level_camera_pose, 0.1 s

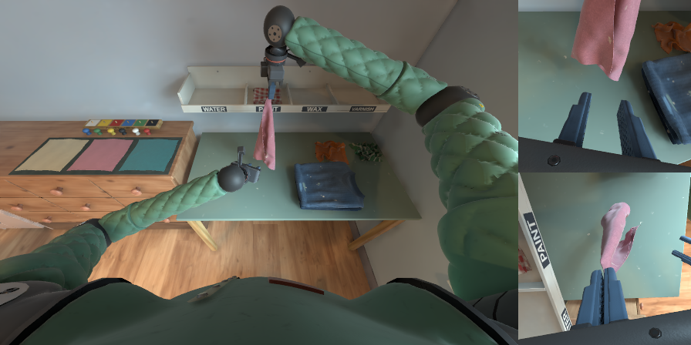R 45 339 633, -5 99 13, 9 13 -99, 2. L -23 580 474, 32 62 72, 91 0 -40, 30. Base. Head 0 52. Camera 1622, 0 79 61, 100 0 0
R511585408495599513509513401002 L494645368532562572591500460030 B500500500 E500500

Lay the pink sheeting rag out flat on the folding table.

R511585408495599513508513401001 L497647371526560575594500467033
